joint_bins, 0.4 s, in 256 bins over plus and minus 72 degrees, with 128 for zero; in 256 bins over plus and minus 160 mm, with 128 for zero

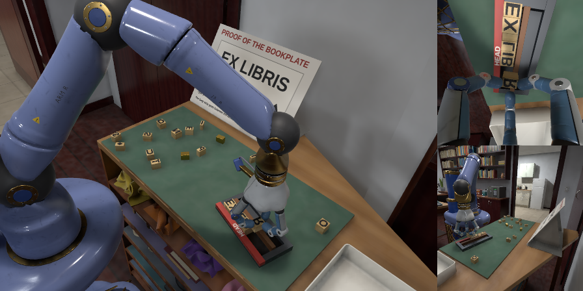R joints 12 31 -33 101 21 53 -22, 426 -283 68, 0 0 -100, 84 -54 0, 22, tips 0 -23 133, 17 12 133, -12 7 129. Torso joints 452. Base. Camera 55 -555 642, 51 59 -62, 77 -64 4

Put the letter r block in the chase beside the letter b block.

128 127 127 132 128 125 128 12 128 128 128 128 128 128 128 128 128 128 128 128 128
